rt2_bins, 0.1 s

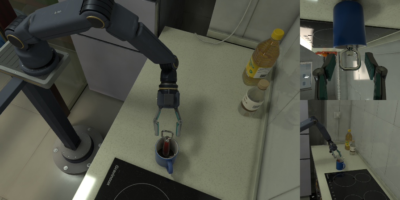R 624 -61 928, 29 -78 -55, 94 34 2, 57. Camera 691 -399 1656, -19 50 -84, 93 37 1

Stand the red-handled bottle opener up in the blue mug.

0 126 132 137 128 128 128 82
